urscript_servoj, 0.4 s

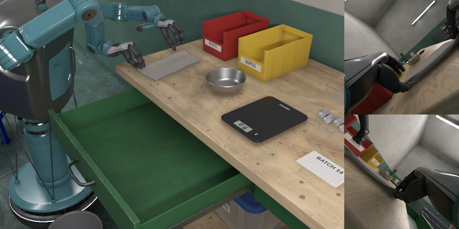R joints 138 -20 -126 115 63 -115 154, 509 -19 181, 69 -32 -64, 59 -26 76, 1, tips 15 36 124, 21 53 126, 4 52 126. L joints 66 59 -49 113 69 -23 6, 615 157 197, 49 -47 -73, -54 50 -68, 38, tips 15 -20 125, 21 -73 125, 4 -74 125. Torso joints 162. Camera 928 -1336 846, -19 82 -55, 98 20 -4
servoj([2.4039, -0.3514, -2.1949, 2.0007, 1.0944, -2.0080, 2.6902]) # right
rq_move(253) # right
set_thumb([0.015, 0.036, 0.124]) # right
set_index([0.021, 0.053, 0.126]) # right
set_middle([0.004, 0.052, 0.126]) # right
servoj([1.1515, 1.0267, -0.8472, 1.9802, 1.1998, -0.4024, 0.1023]) # left
rq_move(153) # left
set_thumb([0.015, -0.020, 0.125]) # left
set_index([0.021, -0.073, 0.125]) # left
set_middle([0.004, -0.074, 0.125]) # left
set_torso([0.162])

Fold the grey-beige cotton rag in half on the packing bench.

rq_move(255) # right
set_thumb([0.017, 0.053, 0.118]) # right
set_index([0.020, 0.039, 0.121]) # right
set_middle([0.004, 0.046, 0.123]) # right
servoj([1.3017, 0.9595, -0.8831, 1.9490, 1.2036, -0.6992, 0.1671]) # left
rq_move(154) # left
